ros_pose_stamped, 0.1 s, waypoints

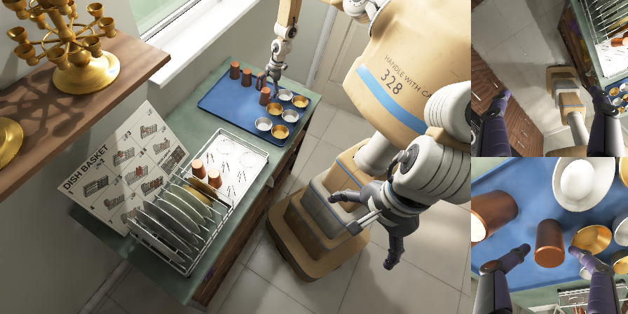R 104 -557 910, 24 2 -97, -6 100 0, 62, tips 0 -40 146, 0 39 146. L 440 172 1338, 0 0 -100, 0 -100 0, 126, tips 0 75 146, 0 -74 147. Base. Camera 728 179 1848, -28 -45 -85, -86 52 1
right_pose: {position: {x: 0.1039, y: -0.5568, z: 0.9102}, orientation: {x: -0.031, y: 0.992, z: 0.006, w: 0.120}}
right_gripper: {position: 0.0625}
right_thumb: {thumb_x: 0.0000, thumb_y: -0.0397, thumb_z: 0.1458}
right_index: {index_x: 0.0000, index_y: 0.0394, index_z: 0.1464}
left_pose: {position: {x: 0.4401, y: 0.1721, z: 1.3383}, orientation: {x: -1.000, y: 0.000, z: 0.001, w: 0.001}}
left_gripper: {position: 0.1261}
left_thumb: {thumb_x: 0.0000, thumb_y: 0.0746, thumb_z: 0.1460}
left_index: {index_x: 0.0000, index_y: -0.0741, index_z: 0.1465}
base: {forward: 0.0000, left: 0.0000, turn_left: 0.000}

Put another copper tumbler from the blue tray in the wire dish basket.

right_pose: {position: {x: 0.1044, y: -0.5570, z: 0.9108}, orientation: {x: -0.031, y: 0.992, z: 0.002, w: 0.123}}
right_gripper: {position: 0.0552}
right_thumb: {thumb_x: 0.0000, thumb_y: -0.0337, thumb_z: 0.1458}
right_index: {index_x: 0.0000, index_y: 0.0334, index_z: 0.1464}
left_pose: {position: {x: 0.4402, y: 0.1720, z: 1.3384}, orientation: {x: -1.000, y: 0.000, z: 0.001, w: 0.001}}
base: {forward: -0.0005, left: -0.0002, turn_left: 0.000}
